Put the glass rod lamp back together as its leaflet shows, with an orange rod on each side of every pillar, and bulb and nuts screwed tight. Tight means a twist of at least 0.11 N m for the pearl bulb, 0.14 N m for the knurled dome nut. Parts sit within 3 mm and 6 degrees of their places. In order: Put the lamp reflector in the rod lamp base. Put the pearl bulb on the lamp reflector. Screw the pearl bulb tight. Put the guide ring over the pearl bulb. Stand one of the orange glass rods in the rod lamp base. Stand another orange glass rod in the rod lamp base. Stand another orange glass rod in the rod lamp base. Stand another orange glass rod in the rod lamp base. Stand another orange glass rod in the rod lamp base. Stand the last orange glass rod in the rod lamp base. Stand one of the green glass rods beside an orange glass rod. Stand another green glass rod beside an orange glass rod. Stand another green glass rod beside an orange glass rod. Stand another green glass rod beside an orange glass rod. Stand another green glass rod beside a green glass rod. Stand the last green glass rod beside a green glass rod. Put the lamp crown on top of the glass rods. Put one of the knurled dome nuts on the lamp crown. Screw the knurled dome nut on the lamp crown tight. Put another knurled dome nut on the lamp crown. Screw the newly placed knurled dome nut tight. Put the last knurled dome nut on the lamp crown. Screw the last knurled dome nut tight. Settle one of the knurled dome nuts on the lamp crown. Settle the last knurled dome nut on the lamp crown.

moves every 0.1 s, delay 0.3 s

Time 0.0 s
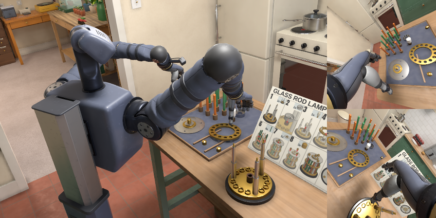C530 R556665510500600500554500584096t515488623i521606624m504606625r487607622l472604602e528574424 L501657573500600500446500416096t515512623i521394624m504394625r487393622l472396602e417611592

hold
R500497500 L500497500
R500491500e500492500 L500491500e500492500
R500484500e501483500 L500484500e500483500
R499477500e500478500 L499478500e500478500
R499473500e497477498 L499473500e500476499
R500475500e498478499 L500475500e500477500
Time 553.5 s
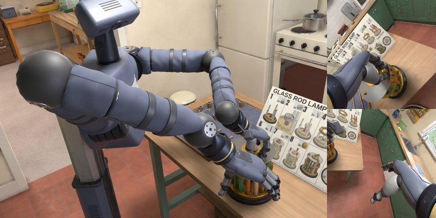C530 R534640384500600500600500496096t515488623i521606624m504606625r487607622l472604602e445548365 L561674455500600500403500476012t515468624i524441626m505441625r490457556l478458551e536613529

L501499500500513500500
L501499501500514500500
L501499501500515500500t500478492i498512495
L501499500500515500500
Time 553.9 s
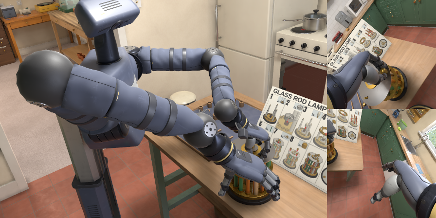C530 R534640384500600500600500496096t515488623i521606624m504606625r487607622l472604602e446548365 L561674455500600500401500490012t515468624i524441626m505441625r490457556l478458551e536613532

L501499500500515500500
L501499500499515500500
L501499500499515500500
L501499500500514500500
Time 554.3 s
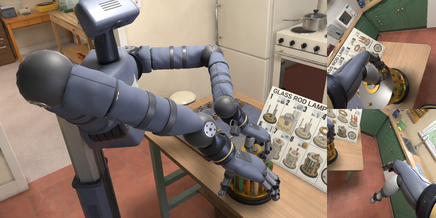C530 R534640384500600500600500496096t515488623i521606624m504606625r487607622l472604602e445548365 L562674455500600501401500515012t513468624i524442625m505442625r490457556l478458551e537611538

L500499500500513500500
L500499500500512500500
L501498500500510501500
L501499500500507501500t503477492m501509496
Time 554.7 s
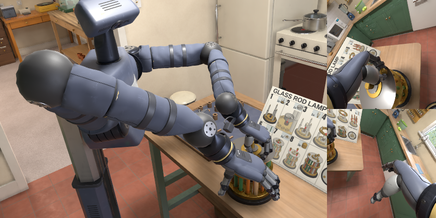C530 R534640384500600500600500496096t515488623i521606624m504606625r487607622l472604602e445548365 L562675455501600500406501535012t513468624i524442625m505441625r490457556l478458551e536610543

L501499500499504500500
L500499500499502500500
hold
hold
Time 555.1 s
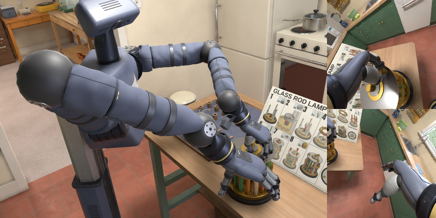C530 R534640384500600500600500496096t515488623i521606624m504606625r487607622l472604602e446548365 L562675455500600500411500546012t513469624i524442625m506441625r490457556l478458551e536609546

L500499499500500500500
hold
L500498500500502500500
L500498500500504500500t504477492
L500499499500507500500
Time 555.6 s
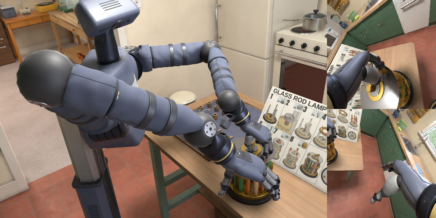C530 R534640384500600500600500496096t515488623i521606624m504606625r487607622l472604602e446548365 L562675455500600500411500546012t513468624i525442625m506441625r490457556l478458551e536609546

L500499499500509500500
L500498500499511501500
L500498500499513501500
L500498500500515500500
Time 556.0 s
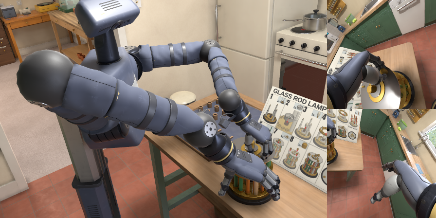C530 R534640384500600500600500496096t515488623i521606624m504606625r487607622l472604602e446548365 L562675455501600500415500553012t514469624i525442625m507441625r490457556l478458551e536609547

L500499499500515500500
L500499500500515500500
L500499500500515500500
L499499500500515500500
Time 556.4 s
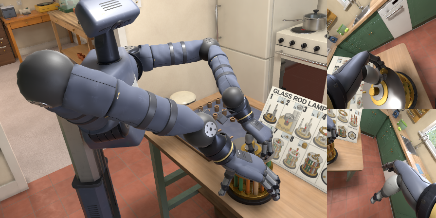C530 R534640384500600500600500496096t515488623i521606624m504606625r487607622l472604602e445548365 L562675455500600500429500571012t514469624i525442625m507441625r490457556l478458551e535608551

L499499500499515500500
L499499500499514500500
L499499500500513501500t504477491i497512495
L499499500501511501500
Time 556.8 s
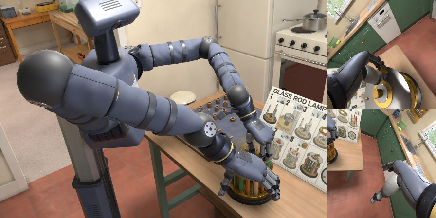C530 R534640384500600500600500496096t515488623i521606624m504606625r487607622l472604602e445548365 L562675455501600500447500585012t514468624i525442625m507441625r490457556l478458551e535607553

L499499500500509500500
L498499500500507500500
L498499500500505500500
hold
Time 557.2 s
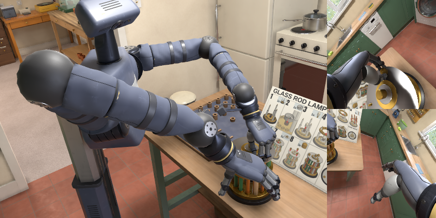C530 R534640384500600500600500496096t515488623i521606624m504606625r487607622l472604602e445548365 L562675455500600500463500593012t515468624i525441625m507441625r490457556l478458551e535607553

hold
hold
hold
hold
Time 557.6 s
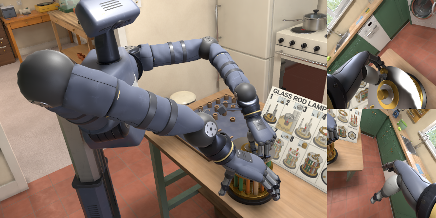C530 R534640384500600500600500496096t515488623i521606624m504606625r487607622l472604602e446548365 L562675455501600500467501594012t515468624i525441625m507441625r490457556l478458551e535608553

Lt502488497i498507498m500505498
Lt500501500i500501500m500501500
Lt500502500i500498500m500498500
Lt500502500i500497500m500497500
Lt500503500i500496500m500496500
L499499501t501506500i500492500m500492500r500501502l500501501
Lm500492500r501504504l500500503
Lt501503500i499495500m500495500r500501505l500501504
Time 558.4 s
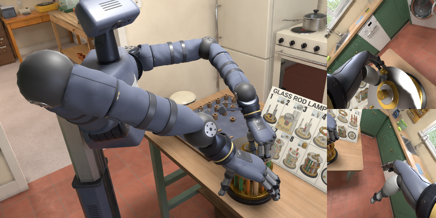C530 R534640384500600500600500496096t515488623i521606624m504606625r487607622l472604602e445548365 L562674455500600500467500594019t514471624i525438625m507438626r490457556l478458551e535608553

Lr500501503l501502506
Lt500499500r500500506
Ll500500503
Lr500501504l500500502
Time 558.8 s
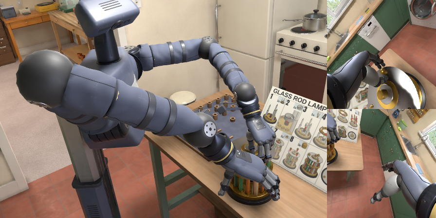C530 R534640384500600500600500496096t515488623i521606624m504606625r487607622l472604602e445548365 L561674455500600500467500594030t515476624i524431625m507431626r490459560l478459555e535608553

Lr500500502
hold
hold
L500500500500498500500l501501501
L500500500500495500500
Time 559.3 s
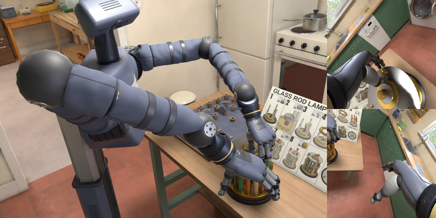C530 R534640384500600500600500496096t515488623i521606624m504606625r487607622l472604602e445548365 L561674455500600500467500594029t515475624i524431625m507431626r490460565l478460559e535608553

L500499499500492500500
L500499499500489500500
L499500500500486500500
L499501501500484500500
